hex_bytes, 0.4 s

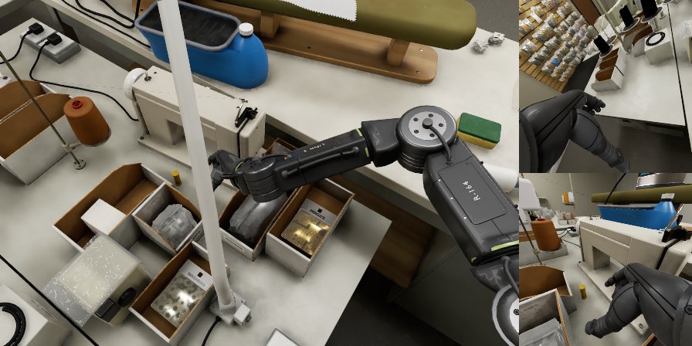R -109 705 447, -63 78 -5, -7 1 100, 44, tips 13 1 104, 13 78 107, 5 37 62, -9 33 55, -18 32 50. L -71 540 -183, 0 100 0, 98 0 18, 81, tips 13 10 103, 18 -89 104, 3 -89 105, -11 -90 102, -24 -88 86. Camera 835, 1 84 54, 100 -2 0

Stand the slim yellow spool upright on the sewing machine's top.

86D8D693C7E780481C8C88008368008007E880080D8007FF8008077FE8098017FE800800800800800800000800800800800800800800800800800800800800800800
